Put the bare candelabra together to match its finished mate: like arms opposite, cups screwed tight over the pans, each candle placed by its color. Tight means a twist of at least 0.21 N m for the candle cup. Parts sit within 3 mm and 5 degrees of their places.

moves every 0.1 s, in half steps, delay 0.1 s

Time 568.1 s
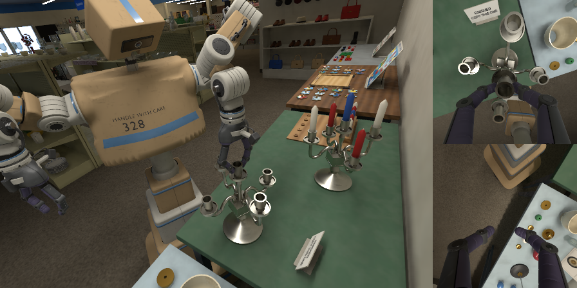C531 R382593344501600500598499479036t500473646i500526646e329513353 L502592369500600500420500440022t500520645i500481646e516505423

R546498507513516488500t500498500i500502500
R559500506518522484500
R565500506519524483500i500502500
R568500507521526481500t500499500
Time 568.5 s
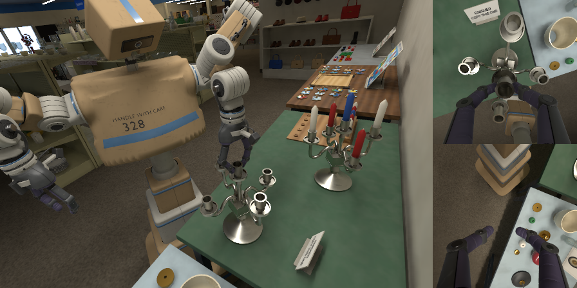C531 R390594345509599509595494468039t500471646i500527646e331514351 L502592369500600500420500440022t500520645i500481646e516505423

R569500508520526480500t500498500i500502500
R569500508520526480500
R570500510521526478500t500498500i500502500e511524482
R569502508521526478500
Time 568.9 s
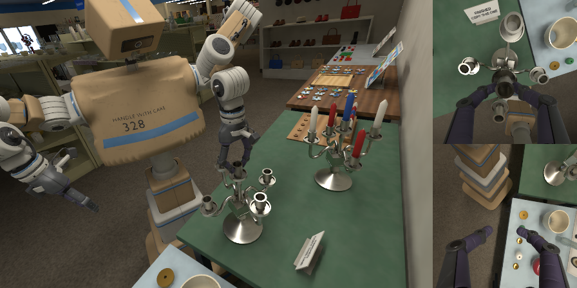C531 R405594346524595520586489450043t500470646i500529646e335519347 L502592369500600500420500440022t500520645i500481646e516505423

R569502508521526478500t500498500i500502500
R569502508520526480500
R572500508521526478500t500498500i500502500
R569502508520526480500
